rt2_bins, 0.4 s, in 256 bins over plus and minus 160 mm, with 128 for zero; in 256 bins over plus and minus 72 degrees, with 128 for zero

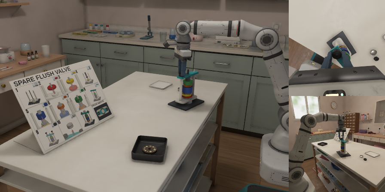R 597 40 189, 0 1 -100, 59 -81 0, 29. Base. Camera 261 1426 597, 34 -87 -35, -93 -36 0

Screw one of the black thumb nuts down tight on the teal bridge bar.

0 128 128 128 128 128 128 154 128 128 128
